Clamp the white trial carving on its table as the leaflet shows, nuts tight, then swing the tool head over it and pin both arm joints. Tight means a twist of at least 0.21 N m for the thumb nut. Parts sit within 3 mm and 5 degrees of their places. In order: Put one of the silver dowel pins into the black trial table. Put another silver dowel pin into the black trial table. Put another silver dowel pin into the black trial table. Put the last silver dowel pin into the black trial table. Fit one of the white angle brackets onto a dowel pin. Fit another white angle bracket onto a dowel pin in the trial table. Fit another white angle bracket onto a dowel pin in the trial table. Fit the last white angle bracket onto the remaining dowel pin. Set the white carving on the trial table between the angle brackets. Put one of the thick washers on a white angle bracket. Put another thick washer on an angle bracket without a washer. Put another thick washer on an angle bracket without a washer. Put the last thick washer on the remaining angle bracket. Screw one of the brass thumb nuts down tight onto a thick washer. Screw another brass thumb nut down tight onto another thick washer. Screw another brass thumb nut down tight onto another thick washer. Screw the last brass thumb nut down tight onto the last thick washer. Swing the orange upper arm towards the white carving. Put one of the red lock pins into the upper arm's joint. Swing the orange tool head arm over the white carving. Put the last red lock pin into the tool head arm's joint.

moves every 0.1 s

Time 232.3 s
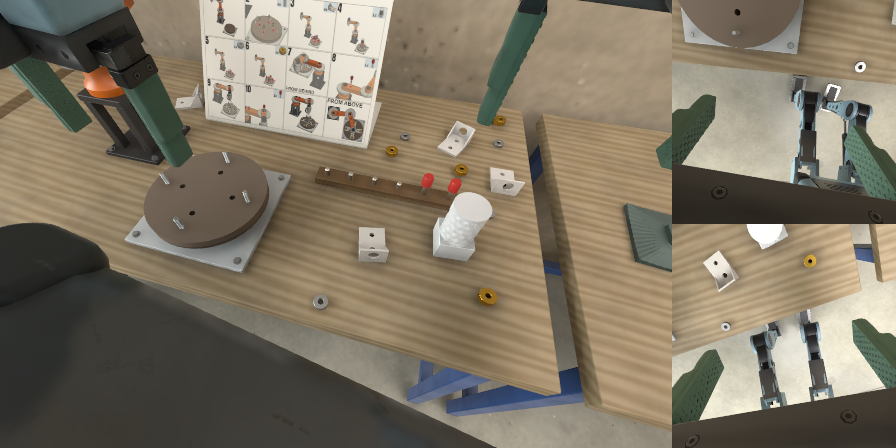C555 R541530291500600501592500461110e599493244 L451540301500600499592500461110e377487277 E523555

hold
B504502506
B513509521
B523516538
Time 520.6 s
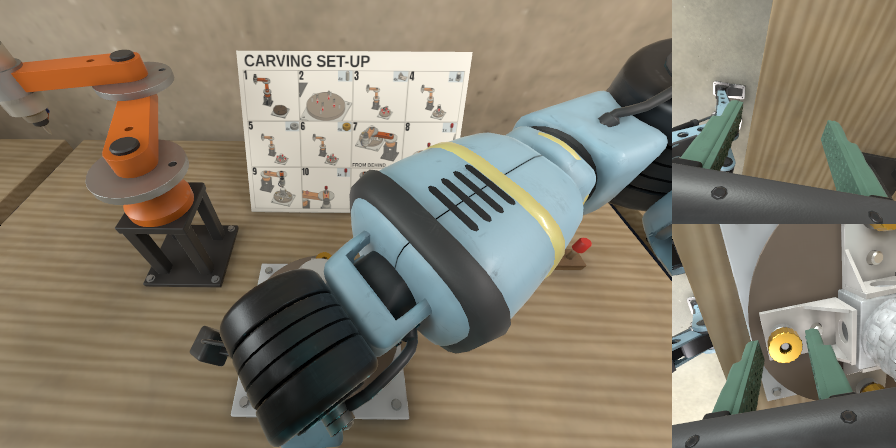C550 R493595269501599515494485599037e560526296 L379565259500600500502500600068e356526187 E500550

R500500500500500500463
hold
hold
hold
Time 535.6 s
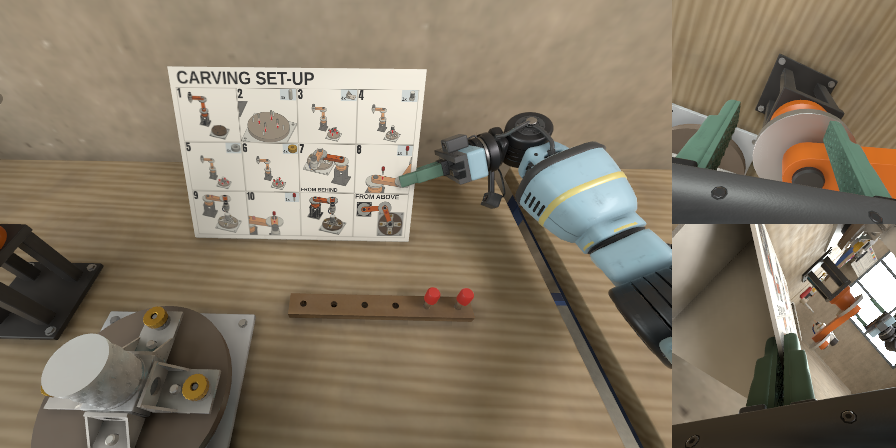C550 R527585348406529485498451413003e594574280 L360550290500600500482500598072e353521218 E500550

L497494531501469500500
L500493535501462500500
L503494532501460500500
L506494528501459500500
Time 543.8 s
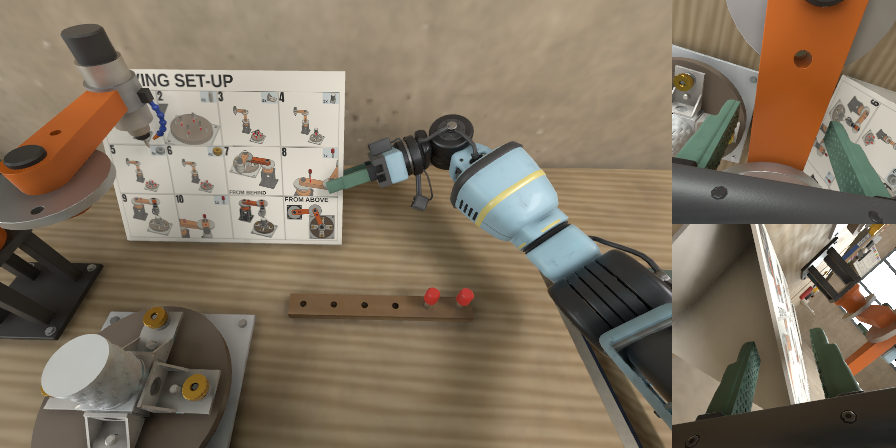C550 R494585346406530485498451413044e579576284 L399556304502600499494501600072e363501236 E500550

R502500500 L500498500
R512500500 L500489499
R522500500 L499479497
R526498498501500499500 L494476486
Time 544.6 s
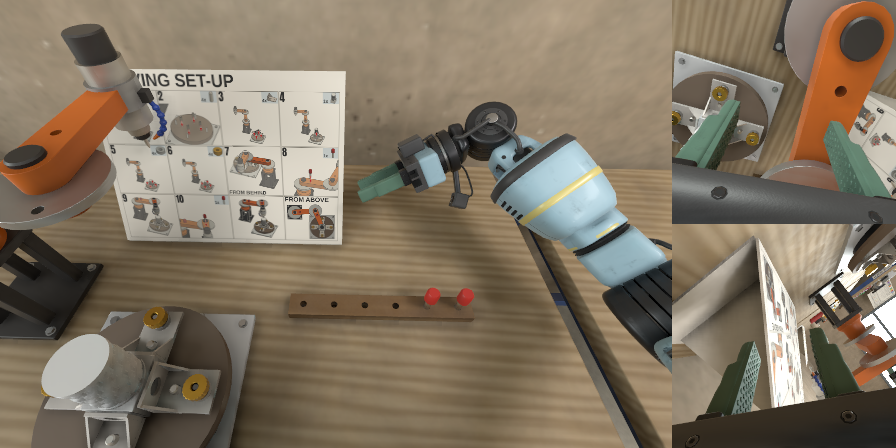C550 R509584338414549487493463407044e595573280 L392545290501600500494500600072e357509223 E500550

R511501482507496487500 L491498481499500501500
R507502489504496492500 L494500489
R506501491504497493500 L495500491
R505501490504497493500 L496500490
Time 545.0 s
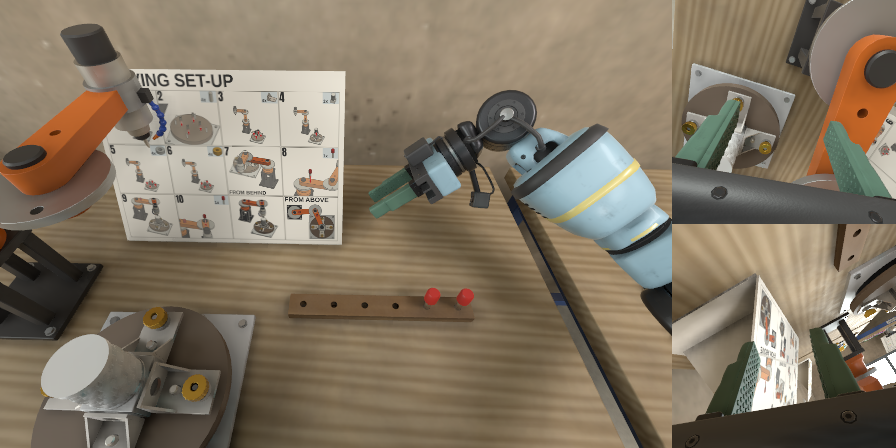C550 R513584332423563488493473404044e601570279 L388544283501600500494500600072e354517219 E500550

R505501490504497493500 L496500489
R506501491504498493500 L495500490
R506501491503498493500 L495499491
R506501490503497493500 L495499490e498508494
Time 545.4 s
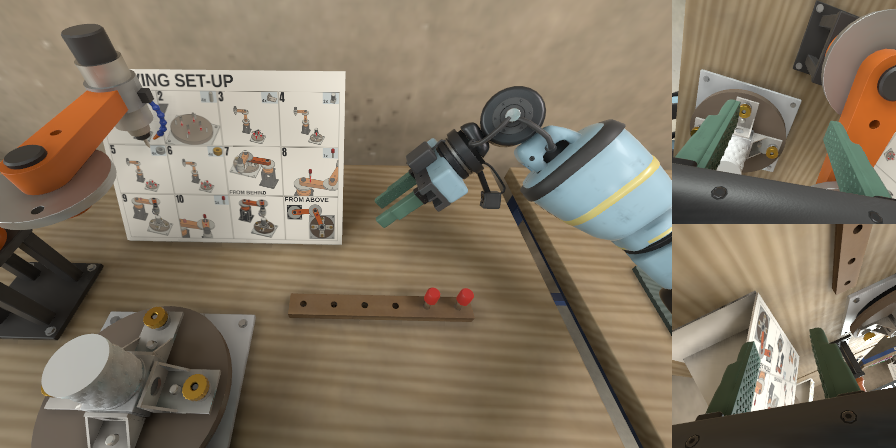C550 R516585328431572489493479402044e604567278 L386544279501600500494500600072e353523218 E500550

R506501490504497493500 L495499490e499502490
R506500490504497493500 L495500490e500499489
R506501490503497493500 L495503490e500501489
R506501491503497493500 L495504491e500500487
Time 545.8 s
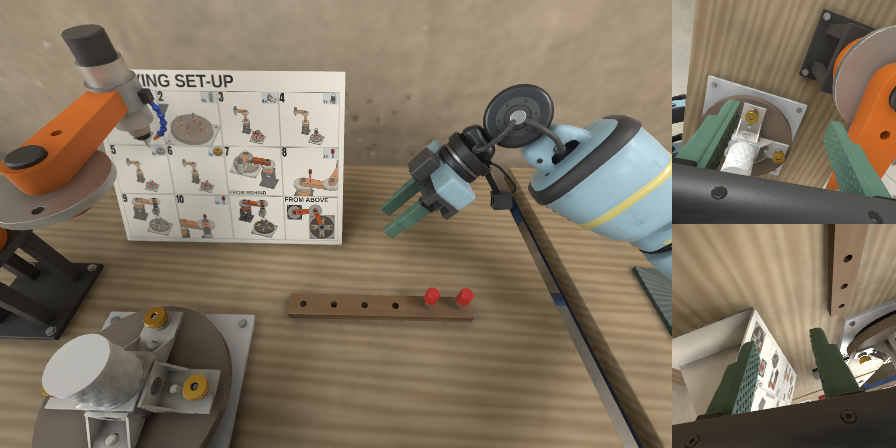C550 R518585323440579491496485401044e606565278 L384544274501600499494501600072e352524214 E500550

R506501490503497493500 L496504491e500499485
R506501490503497493500 L496504490e501497484
R507502490503496493500 L495503490e502493481
R506501490503496493500 L495503491e504487480
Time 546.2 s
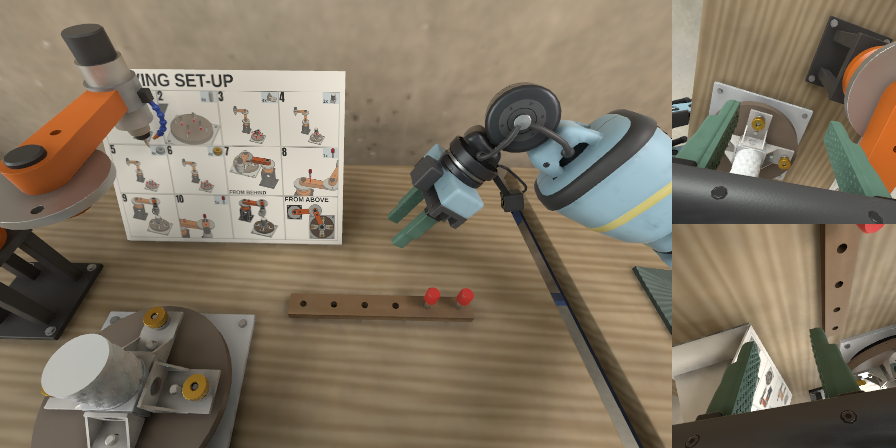C550 R521586319449585492500491400044e608562278 L382546270500600499494501600072e353522206 E500550

R506500490503497493500 L496504491e504489480
R507501490503497493500 L496504490e504492481
R512503482504494486500 L494513488e508486472
R521504467508488475500 L491530483e513483460
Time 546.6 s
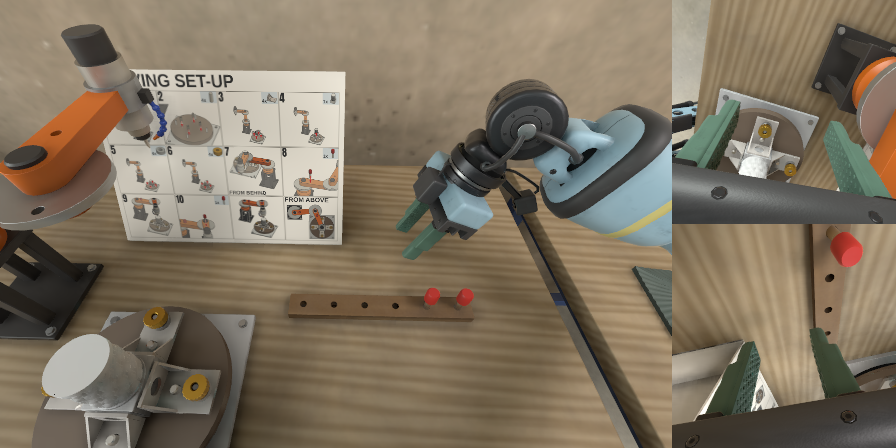C550 R525587313462592494505496400044e609559278 L380549266501600499494501600072e355517196 E500550

R525506460509485471500 L490539482
R523509466506487474500e498480507 L494537489501500501500
R516509478503492482500e498481506 L498526497
R507504491501496492500 L500511500500500500500
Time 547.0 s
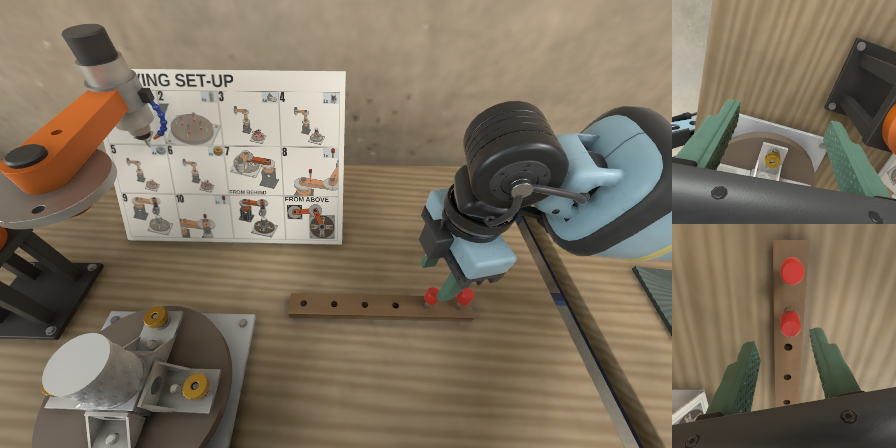C550 R534590299499600501522501403044e609551280 L378564261500600500494500600072e359514186 E500550

L500502500
hold
hold
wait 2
R499501500
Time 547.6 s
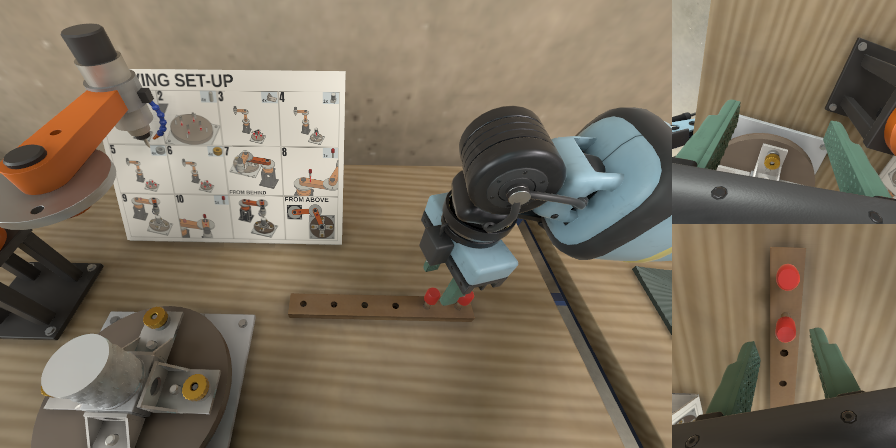C550 R535590298500600501524501403044e608550280 L378565261500600500494500600072e359514186 E500550

hold
hold
hold
R500511499500499500492
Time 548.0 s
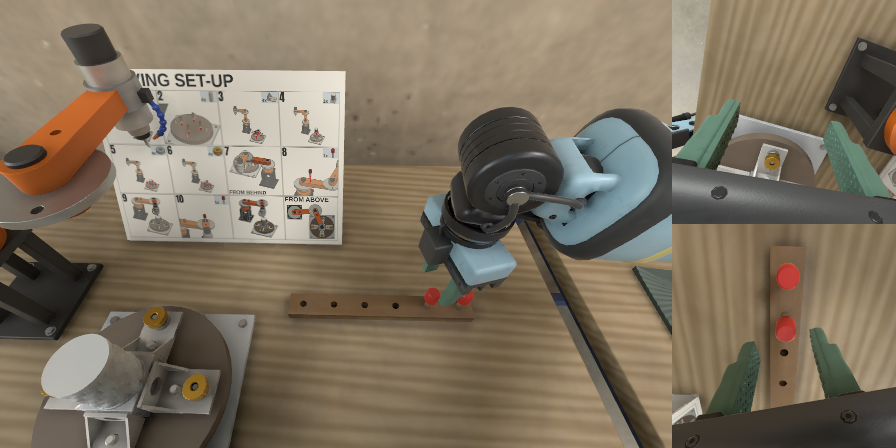C550 R534591299500600501524501403044e608551281 L378565261500600500494500600072e359514186 E500550

R500521498500498500500
R500523499
R500520500
R500511500
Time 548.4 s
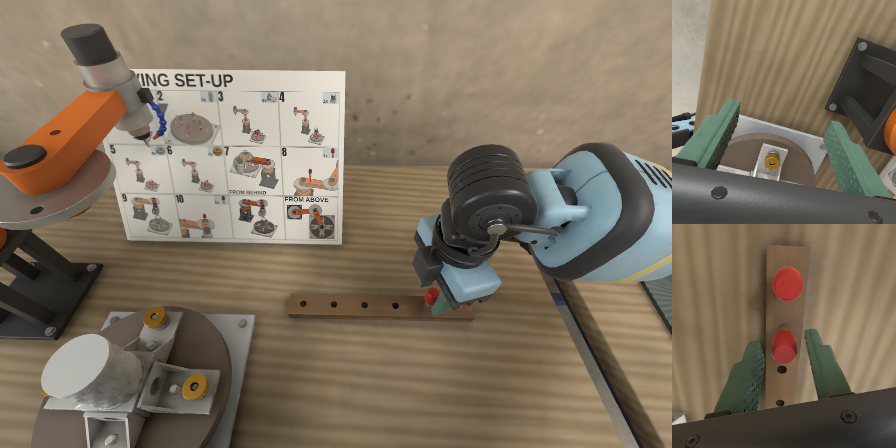C550 R534600298500600501525500403036e609555279 L378565261500600500494500600072e359514186 E500550

hold
R500500500
hold
R500500500500500500464
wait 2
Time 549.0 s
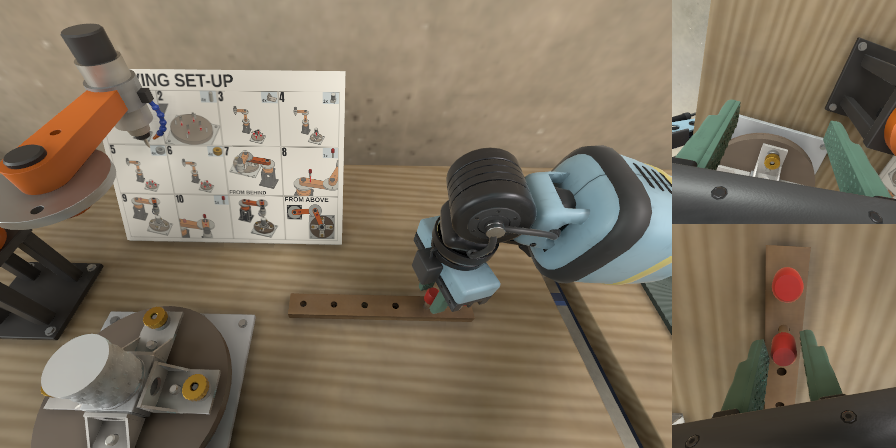C550 R534600298500600501525501403021e609556279 L378565261500600500494500600072e359514186 E500550

hold
R500498500
R500489500
R497478500500498500500
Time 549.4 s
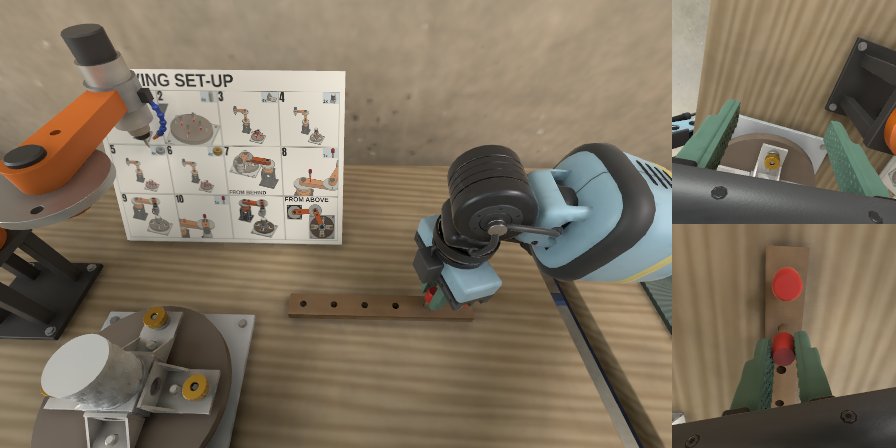C550 R534598298500600501525501403019e609555279 L378565261500600500494500600072e359514186 E500550

R487469498500494500500e488481512
R478463496500489500500e480468518
R473460495499486500500e476460519
R471461494499486500500e473462517
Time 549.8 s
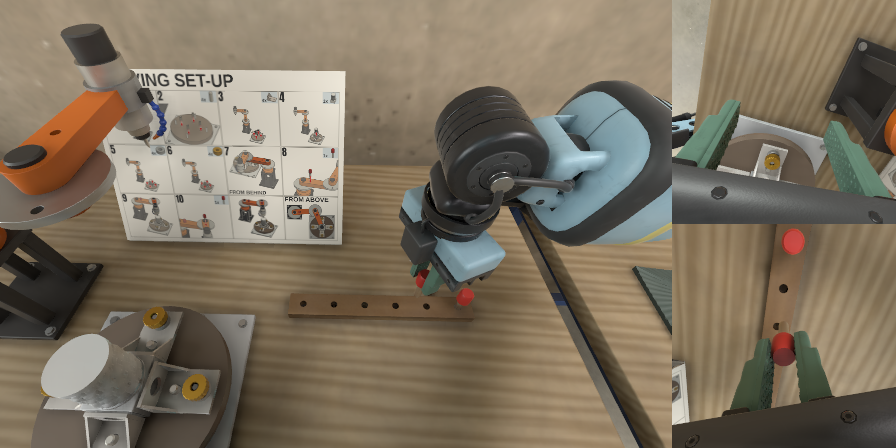C550 R526583296500600501539500408019e601542286 L378565261500600500494500600072e359514186 E500550

R470461494500485500500e472464514
R469461494500485500500e472462511
R468461495500485501500e470466509
R469463494500485501500e470466505
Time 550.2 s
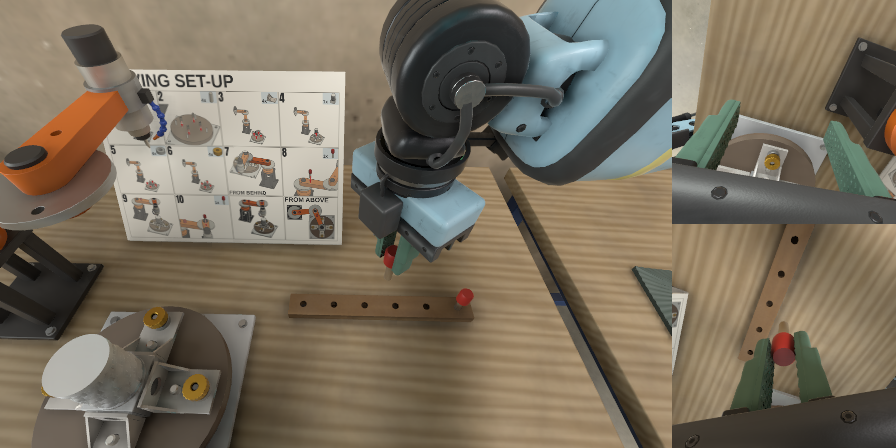C550 R513566294500600501559500419019e588526291 L378565261500600500494500600072e359514186 E500550

R469462494500484500500e469463502
R469463494500485500500e467466500
R474469495500487500500e473470497
R480475497500490501500e480474495
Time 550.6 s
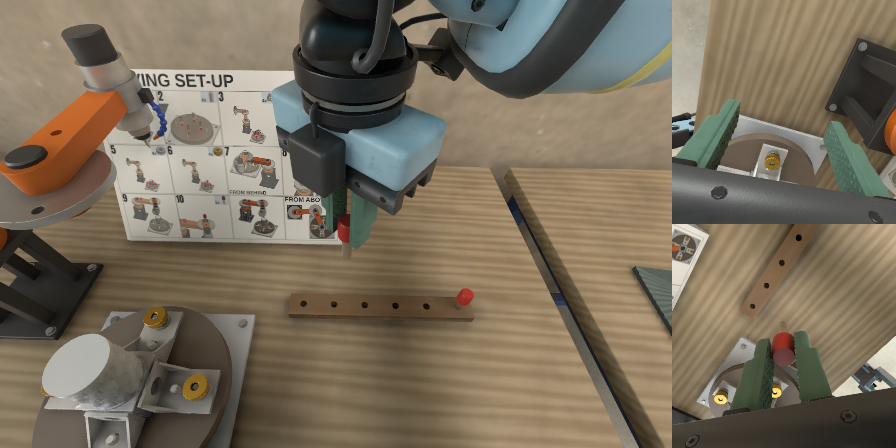C550 R500550291501600501576500435019e575511291 L378565261500600500494500600072e359514186 E500550

R489486498500495501500
hold
hold
R500500501500500500500
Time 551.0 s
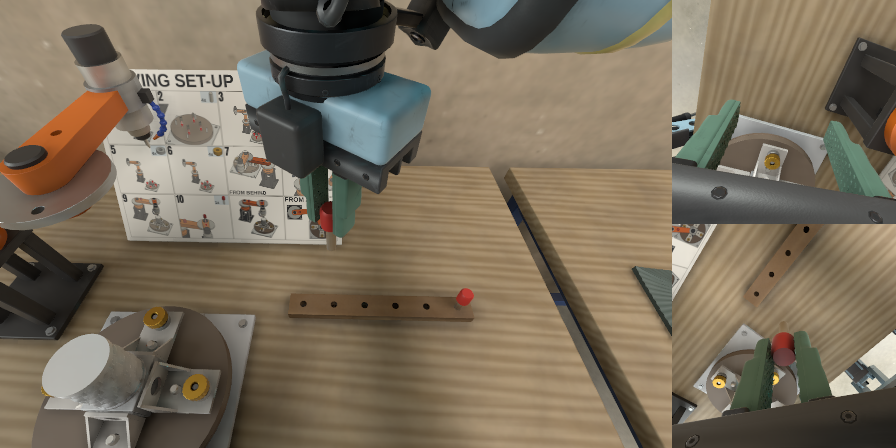C550 R497547291500600501579500438019e572508290 L378565261500600500494500600072e359514186 E500550

R500500500
hold
B500502500
B499505500
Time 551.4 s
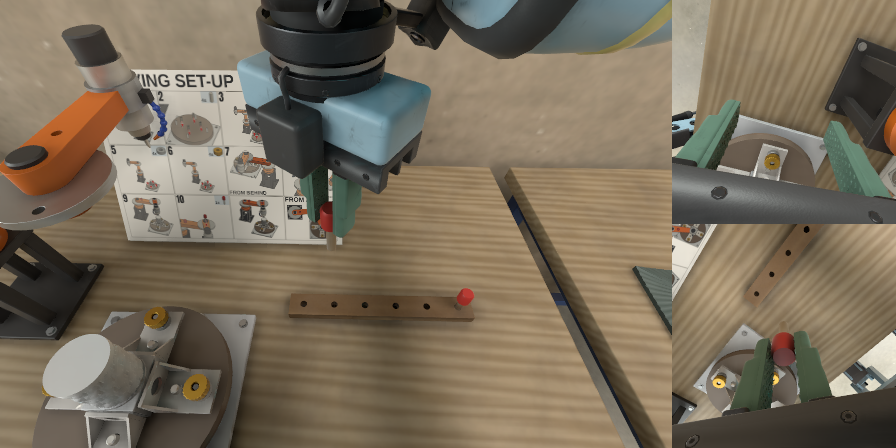C550 R497547291500600501579500438019e572508290 L378565261500600500494500600072e359514186 E500550

B499508500
B498511500
B498515500
B498518500
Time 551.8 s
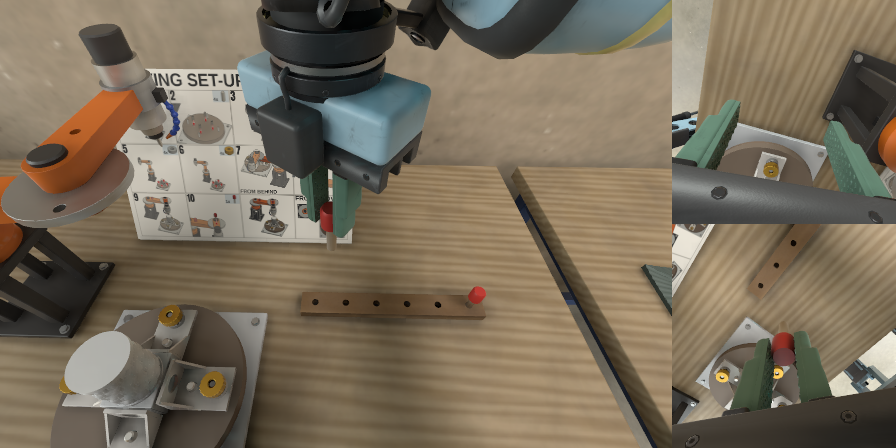C550 R497547291500600501579500438019e573508291 L378565261500600500494500600072e360514186 E500550

B498520500
B497523500
B496526500
B496528500
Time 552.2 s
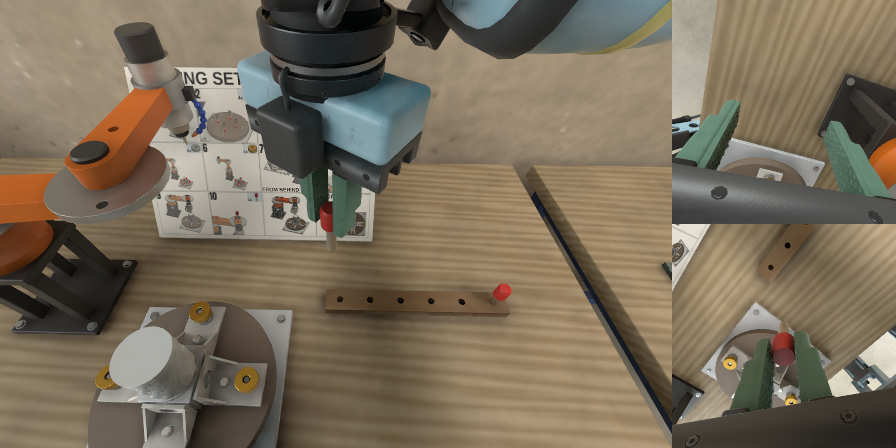C550 R497547291500600501579500438019e574508291 L378565261500600500494500600072e361514186 E500550

B496530501
B496532501
B496534500
B495536500
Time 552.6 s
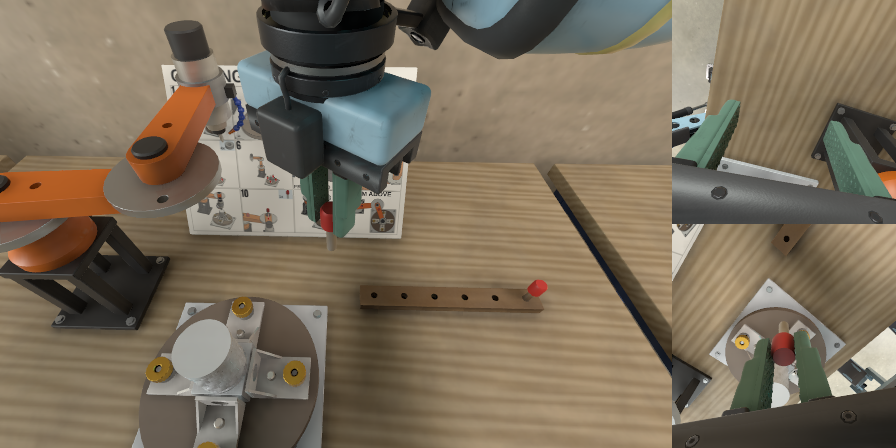C550 R497547291500600501579500438019e574508291 L378565261500600500494500600072e361514186 E500550

B495537500
B495537500
B495538500
B495538500
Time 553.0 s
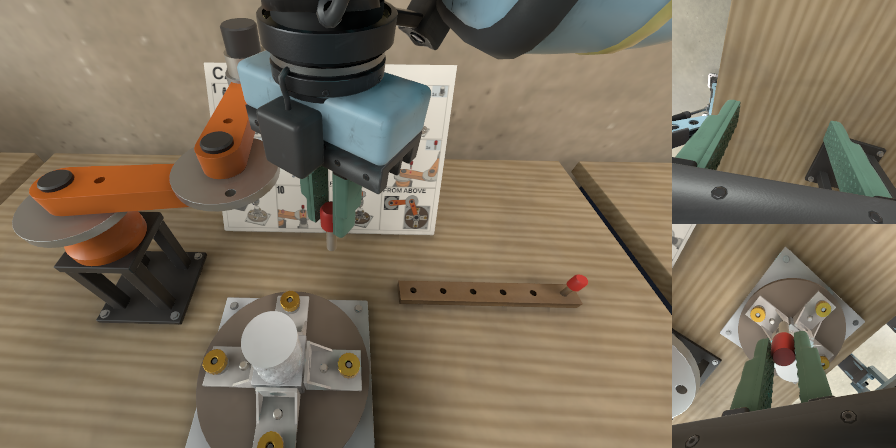C550 R497547291500600501579500438019e574508291 L378565261500600500494500600072e361514186 E500550

B495538500
B495539501
B495538501
B495537500
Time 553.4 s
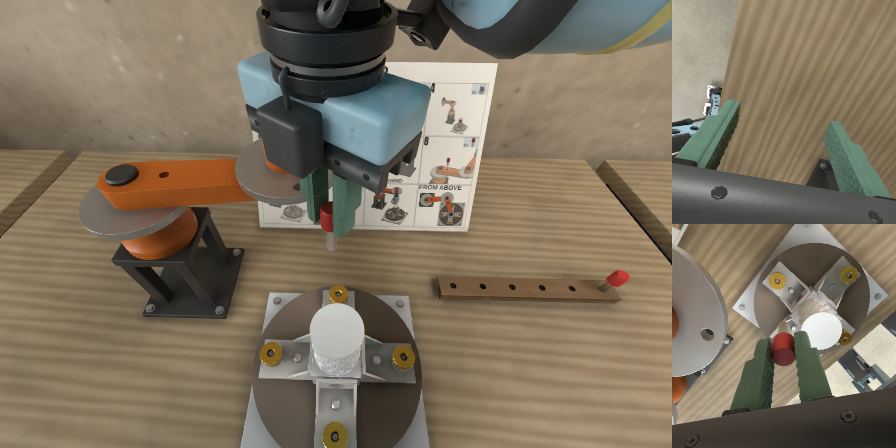C550 R497547291500600501579500438019e575508291 L378565261500600500494500600072e362514186 E500550

B495536500
B495535500
B495533500
B496531500
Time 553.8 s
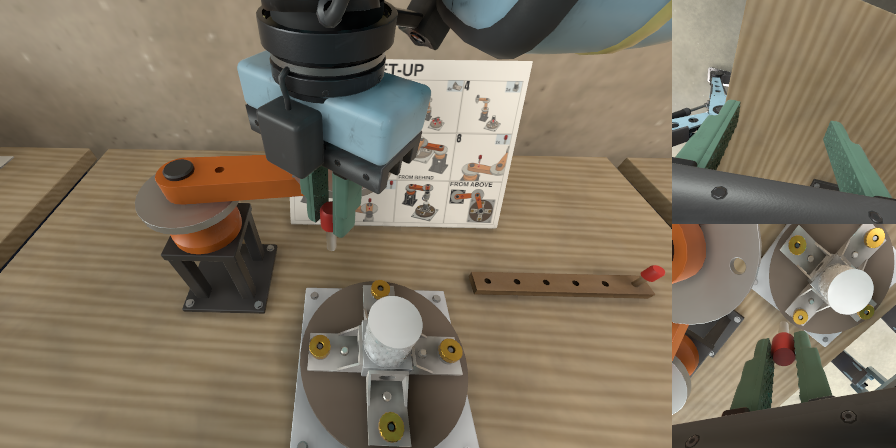C550 R497547291500600501579500438019e574508291 L378565261500600500494500600072e361514186 E500550

B496529500
B497527500
B497525501
B497522501
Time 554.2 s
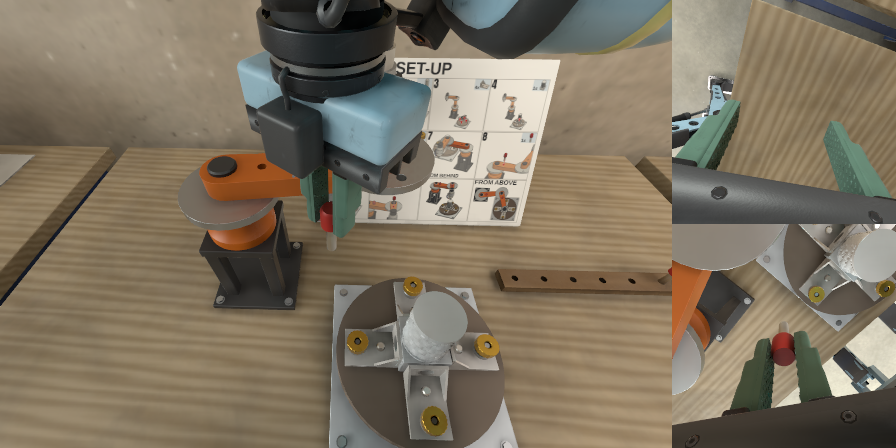C550 R497547291500600501579500438019e574508290 L378565261500600500494500600072e361514186 E500550

B497519500
B498516500
B498513500
B499510500
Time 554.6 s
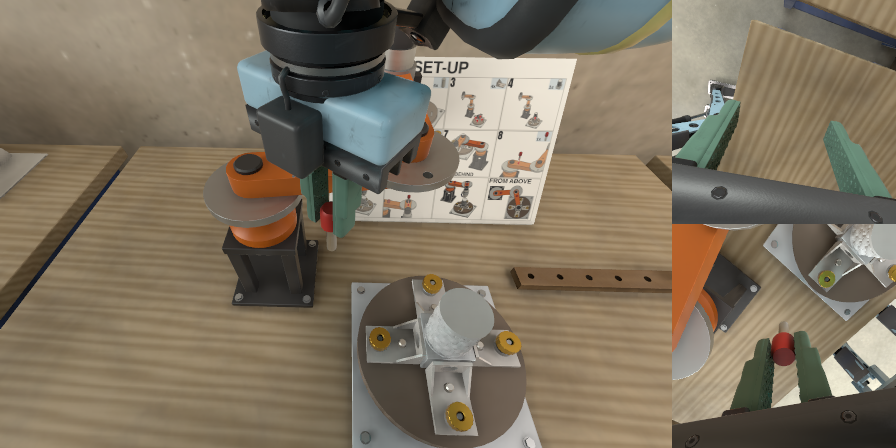C550 R497547291500600501579500438019e573508290 L378565261500600500494500600072e360514186 E500550

B499507500
hold
hold
hold
